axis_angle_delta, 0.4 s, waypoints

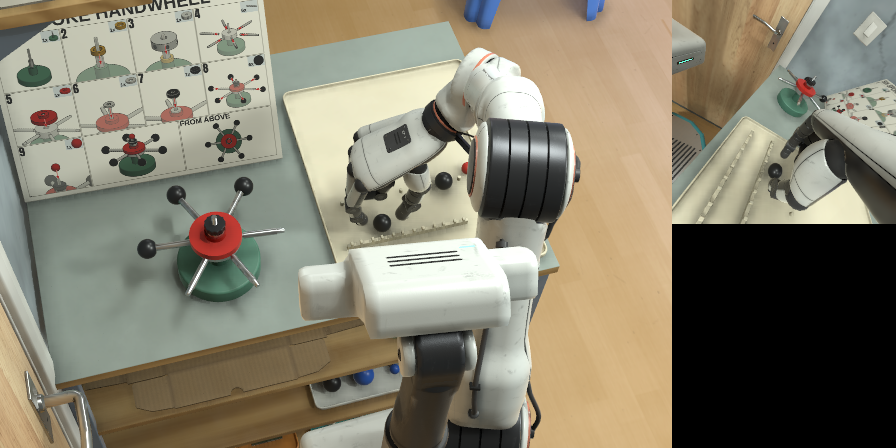R 495 -42 944, 0 0 -100, 11 99 0, 24, tips 22 35 177, 21 99 178, 9 61 105, -14 57 93, -30 56 85. Base. Camera -352 344 2333, 51 -19 -84, -30 -95 3

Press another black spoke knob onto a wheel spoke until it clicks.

position: 0.0 -0.1 -1.8; rotation: 0.91 0.38 -0.17 0.1; gripper: 2.4; thumb: 0.0 0.0 0.0; index: 0.0 0.0 0.0; middle: 0.0 0.0 0.0; ring: 0.0 0.0 -0.1; little: 0.0 0.0 0.0
base: 0.0 0.0 0.0
